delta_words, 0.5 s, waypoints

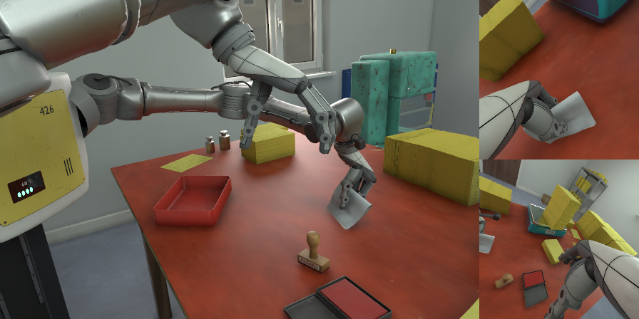R 57 154 514, 0 100 0, 95 0 -30, 104, tips 9 -10 133, 25 112 135, 7 113 135, -11 113 131. L 247 426 803, -41 90 -14, -85 -43 -29, 0, tips 17 -39 134, 25 -54 135, 7 -56 135, -11 -52 132. Camera 458, -3 33 94, 100 8 0

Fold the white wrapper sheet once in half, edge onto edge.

R right 0 tipaway 0 L right 8 down 8 away 2 tipaway 4 tipright 12 open 1t499499500i500501499r500500500
